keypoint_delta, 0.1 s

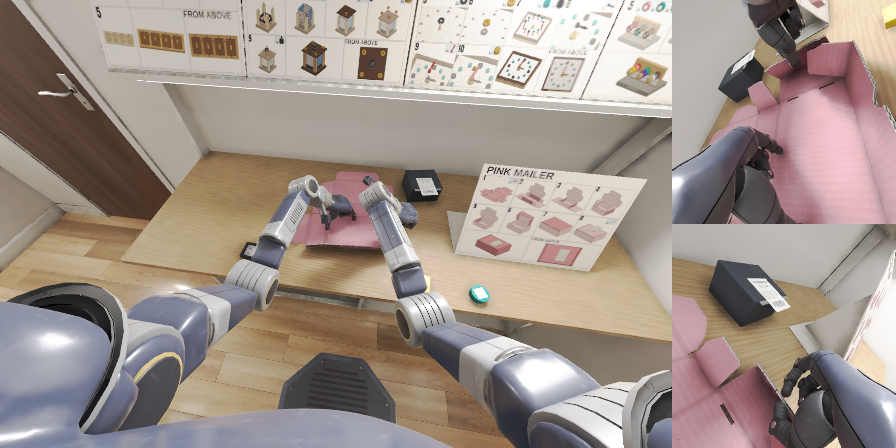R 217 640 467, 6 100 2, 94 -6 35, 0, tips 21 37 106, 20 58 107, 6 45 63, -10 42 56, -22 42 51. L 20 677 506, 1 100 2, -92 2 -39, 66, tips 16 10 122, 15 -98 126, 6 -44 74, -10 -40 66, -21 -40 59. Base. Camera 1472, 0 81 59, 100 0 0

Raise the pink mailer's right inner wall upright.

R501490502489499496497500500t498510494i501489495m500500500r500502499l501499500 L500510498512498502485501491t503498500i501505501m500500500r500500499l500500499 B500500500
